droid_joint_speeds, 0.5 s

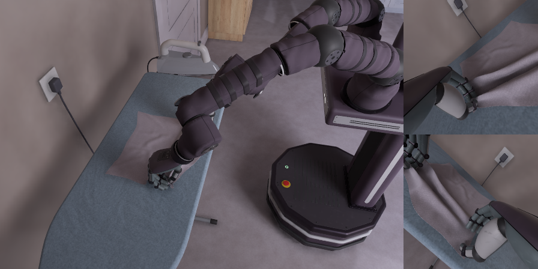R joints -55 84 -8 48 -43 45 71, 621 366 894, -1 0 -100, 99 14 -1, 35, tips 15 17 139, 21 67 140, 4 67 140, -12 68 136, -27 71 121. L joints 28 47 -11 55 22 38 -52, 658 614 894, -1 0 -100, -100 0 1, 0, tips 15 -39 138, 21 -51 140, 4 -48 140, -12 -44 136, -27 -47 121. Torso joints 531. Camera 437 1115 1622, 16 -69 -71, -97 -22 -1

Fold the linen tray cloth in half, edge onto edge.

[0.00, 0.01, 0.00, -0.01, 0.00, 0.00, 0.00, 0.83, 0.001, 0.029, -0.006, -0.001, -0.015, -0.004, 0.000, -0.008, -0.003, 0.000, -0.013, 0.000, 0.000, -0.012, 0.000, 0.00, 0.00, 0.00, -0.01, 0.00, 0.00, 0.00, 1.00, 0.000, 0.000, 0.000, 0.000, 0.000, 0.000, 0.000, 0.000, 0.000, 0.000, 0.000, 0.000, 0.000, 0.000, 0.000, 0.000]
